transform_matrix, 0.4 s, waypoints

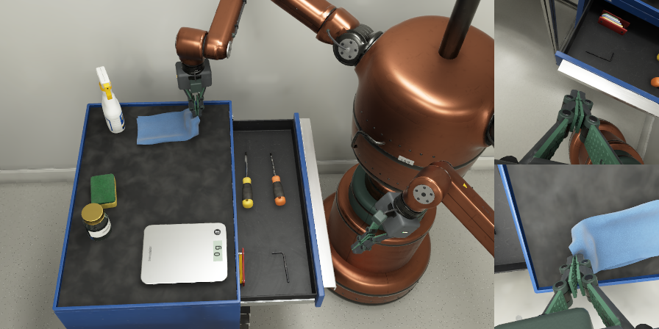R 471 -518 162, 0 -1 -100, 80 -60 0, 2. L 514 115 163, 35 -25 -90, -57 -82 0, 0. Camera 1183 295 1369, -45 -38 -81, -67 74 2
right matrix: 0.601 0.799 -0.002 0.471 0.799 -0.601 -0.006 -0.518 -0.006 0.002 -1.000 0.162; gripper: 0.002
left matrix: 0.743 -0.569 0.352 0.514 -0.513 -0.822 -0.247 0.115 0.430 0.003 -0.903 0.163; gripper: 0.000

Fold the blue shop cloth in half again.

right matrix: 0.601 0.799 -0.003 0.450 0.799 -0.601 0.002 -0.502 0.000 -0.003 -1.000 0.132; gripper: 0.000
left matrix: 0.742 -0.569 0.353 0.514 -0.513 -0.822 -0.247 0.115 0.431 0.002 -0.902 0.163
